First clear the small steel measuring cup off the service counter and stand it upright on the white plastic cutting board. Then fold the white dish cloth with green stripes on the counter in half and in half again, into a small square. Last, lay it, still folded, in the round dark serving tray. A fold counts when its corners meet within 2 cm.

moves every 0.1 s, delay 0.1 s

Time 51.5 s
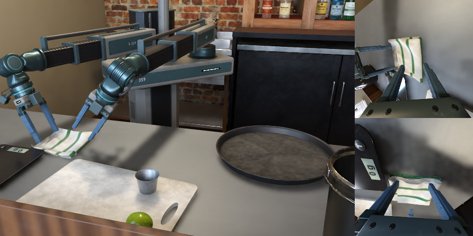C521 R393612497544589489524500597080e378555525 L423607489443581511580558484050e468555506

R493486504497500490500
R496491503498500494500
hold
R500497501
hold
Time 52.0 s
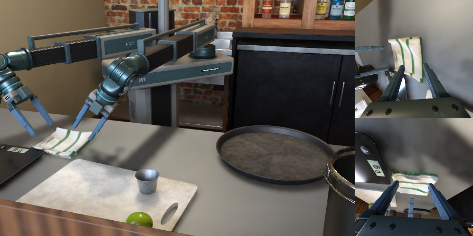C521 R390607498555582486524500597080e372555526 L423607490443581511580558484050e468555506

R500498501
hold
R501500498501500502480
R501503492501500505500
R501506487502501506500
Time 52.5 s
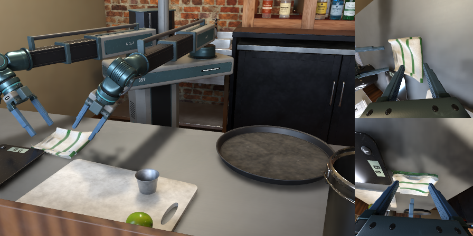C521 R390608497553584486524500597080e373555525 L423607490443581511580558484050e468555506

R501506486502501507500
R501504489501500506500
R501501495
R500499500500500501500
hold
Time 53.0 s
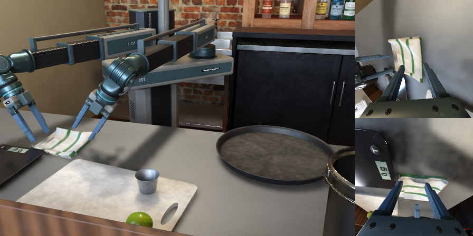C521 R391611492546588488525500597060e376555520 L423607490443581511580558484050e468555506

L500498501
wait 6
R500501501501500503500
R500504501502500506500
R500507500503500510500
R500508500503500512500
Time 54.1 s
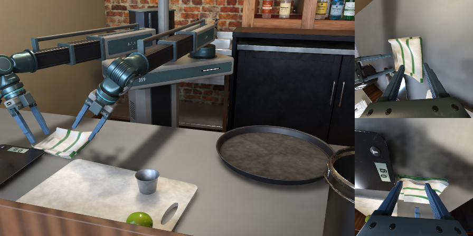C521 R390613492539592490525500597060e380555519 L423607489443581511580558484050e468555506

R499508499503500513500
R499506499504500513500
R499504499503500510500
R499502500502500508500
hold
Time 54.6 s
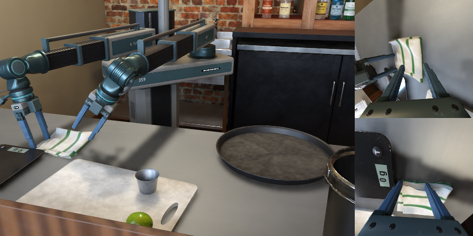C521 R390617491520598495525500597060e390555516 L423607489443581511580558484050e468555506

hold
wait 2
R501496501499500496500
R501494501498500492500
R500491501496500488500
R499487502495500485500
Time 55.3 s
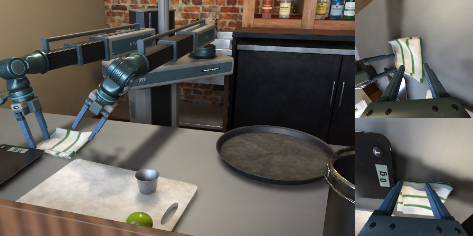C521 R390616491526596494525500597060e385555517 L423607489443581511580558484050e468555506

R497484505495500483500
R494483507495500484500
R493484508496500487500
R493487508497500490500
R496491505
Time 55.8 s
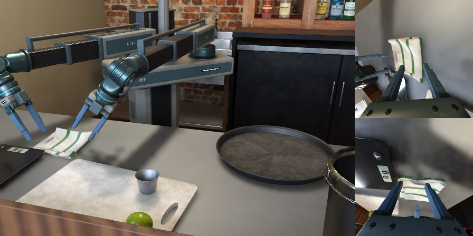C521 R387609493550585487525500597060e370555522 L423607489443581511580558484050e468555506

R499495503500500498500
R501497501
hold
hold
hold
L499503502499500496500
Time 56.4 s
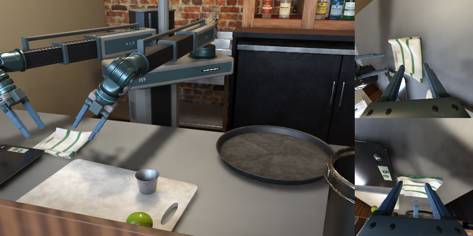C521 R386608494553584486525500597060e369555522 L423607489443581511580558484050e468555506

L498508502498501492500
R500498501 L496511503497501489500
L497513503497500486500
L498513503497500484500
L499512502496500484500
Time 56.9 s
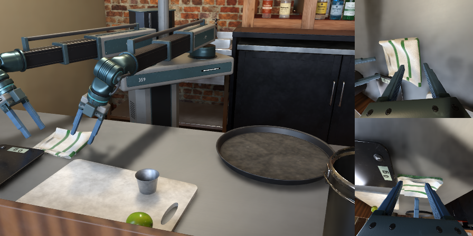C521 R386608494553584487525500597060e369555522 L421613490461592508590539482050e457555508

L500510502496500485500
L500507502496500485500
L500506501497500484500
L500505501497500485503
L500503501498500489500
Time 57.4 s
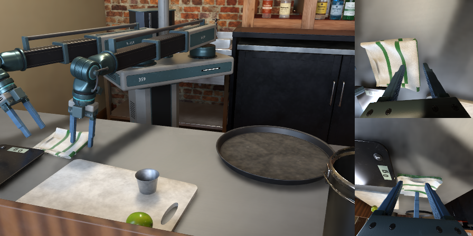C521 R386608494553584486525500597060e369555522 L421618490490600502597510480049e440555511

L501501501499500493500
hold
L501499501500500500500
L500499501
hold
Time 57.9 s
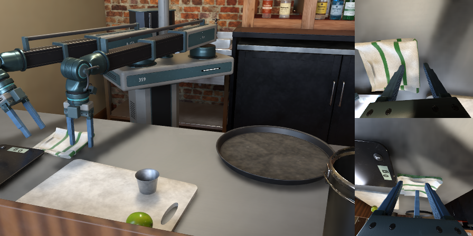C521 R386608494553584486525500597060e369555522 L421618491496600500598504480051e437555512

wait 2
L497499501500500499487
L494499502500501499474
L492499503
L492499503500500499462
L492499503
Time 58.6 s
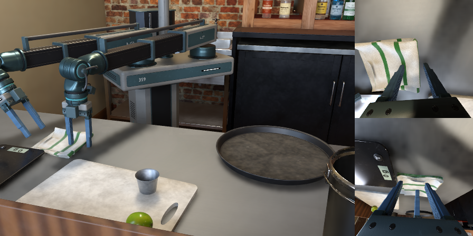C521 R386608494553584486525500597060e369555522 L419618491496600500598504480048e435555512

L494499502500500498460
L496500501
L497500500
L496500501
hold
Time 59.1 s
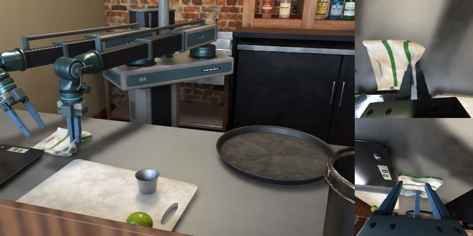C521 R387608494553584486525500597060e369555521 L416618492497600500598503480008e432555513

L498500500
hold
hold
hold
hold
R500498499 L497498500
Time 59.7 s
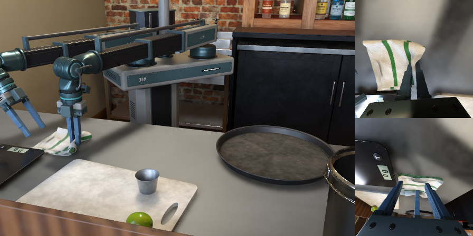C521 R386608494553584486525500597060e368555522 L416618492497600500598503480008e431555513

R500497499 L497497500
R500496500 L498496501
R501496501
L501497501500500501500
hold
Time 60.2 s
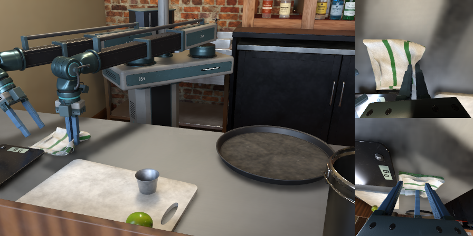C521 R386607494553584487525500597060e369554522 L415617492497600500598503480007e431554513

hold
L500497501501500504500
L499497502502500509500
L499495502503500513500
R501498501 L498492502504500516500
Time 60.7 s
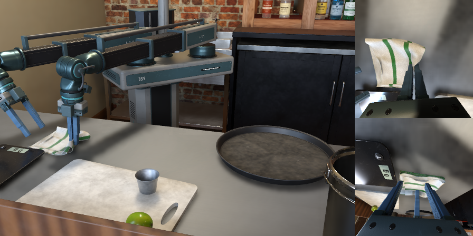C521 R386607494553584486525500597060e369554522 L415617492487599503597514480004e437554512

L498490501504500518500
L498487501503500518500
L498485501504500517500
L497482502504500517500
L497480501504500517500
